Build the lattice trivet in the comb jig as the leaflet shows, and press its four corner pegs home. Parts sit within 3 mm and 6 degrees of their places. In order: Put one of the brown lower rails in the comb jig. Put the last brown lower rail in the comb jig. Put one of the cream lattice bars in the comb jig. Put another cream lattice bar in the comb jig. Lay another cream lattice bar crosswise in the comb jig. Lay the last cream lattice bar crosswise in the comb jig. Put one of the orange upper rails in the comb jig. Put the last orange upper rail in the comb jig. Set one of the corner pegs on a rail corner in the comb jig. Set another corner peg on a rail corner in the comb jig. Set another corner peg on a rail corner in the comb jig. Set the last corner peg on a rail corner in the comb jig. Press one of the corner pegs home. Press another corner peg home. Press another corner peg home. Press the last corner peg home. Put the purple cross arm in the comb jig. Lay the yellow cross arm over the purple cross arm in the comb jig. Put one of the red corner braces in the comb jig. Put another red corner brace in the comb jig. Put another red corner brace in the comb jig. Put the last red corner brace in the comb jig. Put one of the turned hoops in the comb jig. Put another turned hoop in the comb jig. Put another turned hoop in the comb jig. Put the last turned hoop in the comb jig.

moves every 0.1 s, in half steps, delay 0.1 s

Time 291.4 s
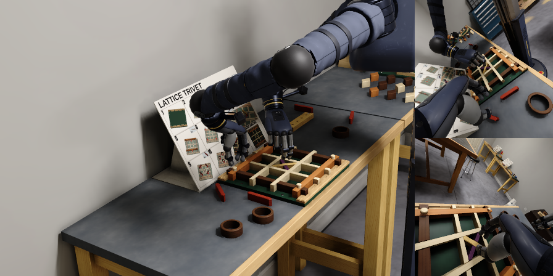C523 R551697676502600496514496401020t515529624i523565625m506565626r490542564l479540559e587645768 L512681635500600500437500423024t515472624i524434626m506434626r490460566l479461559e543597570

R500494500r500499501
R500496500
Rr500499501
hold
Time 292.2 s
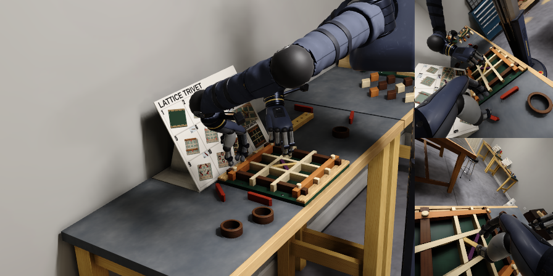C523 R552695677502600496511496401022t515528624i523566625m506565626r490540566l479540559e587644769 L512681635500600500436500423025t515473624i524433626m506434626r490460566l479461559e543597570

R536500549500528500500 L493508511500512500500
R542500557500530500500 L493508511501512498500
R542500557499532502500 L494508509501512498500
R543500555499532502500 L492510508500514500500
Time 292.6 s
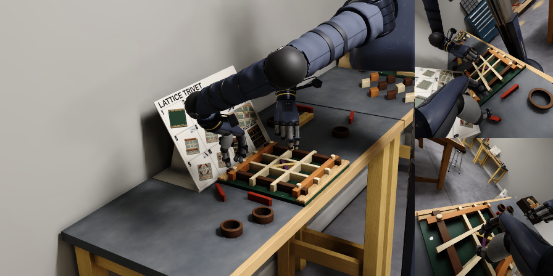C523 R560695688500600496490496401024t515527624i524567625m506566626r490540566l479540559e598644780 L511683637501600500430501429026t514474625i524433626m506433626r490460566l479461559e540598574

R543500555500532500500 L492510508502514501500
R542500557500532500500 L492510508502514499500
R544500558500532500500 L491510510501514498500
R542502557500532500500 L491510510500512500500
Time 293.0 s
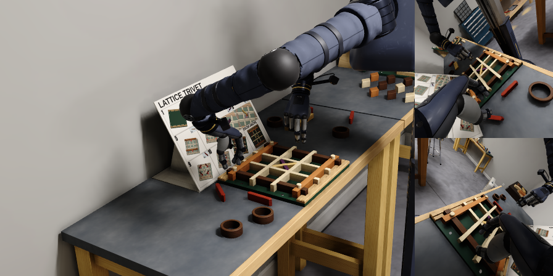C523 R568695699499600496469496405024t515527624i524567625m506566626r490540566l479540559e616643792 L509685638502600502423502436026t514473625i524433626m506433626r490460566l479461559e537600578

R542502557500532500500 L492508508500512500500
R544500558500532500500 L492508508501514498500
R544500558500532500500 L492510508501514498500
R542500557500532500500 L492510508500512500500
